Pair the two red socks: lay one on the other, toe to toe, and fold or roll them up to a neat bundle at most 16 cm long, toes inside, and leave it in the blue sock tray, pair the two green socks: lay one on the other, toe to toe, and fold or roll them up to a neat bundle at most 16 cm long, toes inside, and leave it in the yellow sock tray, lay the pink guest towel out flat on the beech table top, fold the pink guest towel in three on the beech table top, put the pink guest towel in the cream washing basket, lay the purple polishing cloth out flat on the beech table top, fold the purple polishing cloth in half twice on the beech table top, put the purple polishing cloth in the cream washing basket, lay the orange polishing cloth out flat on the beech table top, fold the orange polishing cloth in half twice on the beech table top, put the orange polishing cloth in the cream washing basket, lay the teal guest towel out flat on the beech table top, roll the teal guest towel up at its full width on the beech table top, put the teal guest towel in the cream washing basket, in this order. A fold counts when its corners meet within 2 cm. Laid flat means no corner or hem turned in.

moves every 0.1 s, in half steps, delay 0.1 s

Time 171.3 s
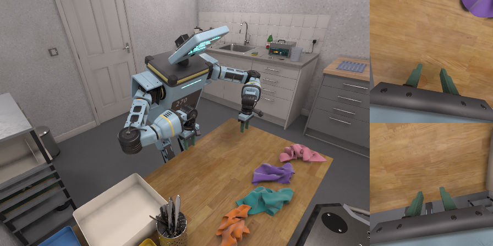C532 R501677465500600500428500431042e436630423 L590690517500600500429500430044e616630589

hold
hold
L516502488498500499503
L534504473496500495497
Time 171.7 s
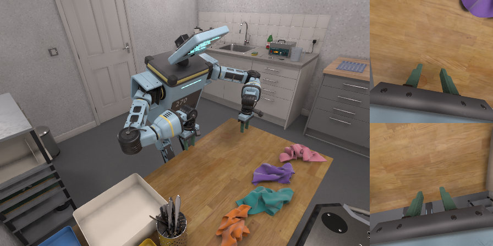C532 R500677465500600500428500431042e436630423 L590690517500600500429500430044e616630589

L546506464496502495500
L554510459496502495494
L559512453494502494500
L564516449494502494500
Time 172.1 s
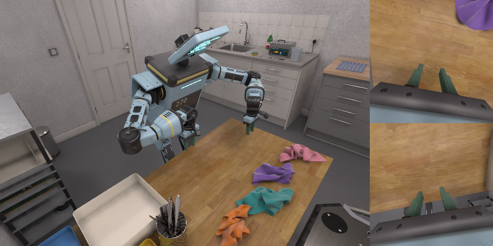C532 R500677465500600500428500431042e436630423 L599691510503600497428500431040e616630586

L569518448494500494500e495500465
L573520445494500494496
L575522442494502494500
L575530442495502497500
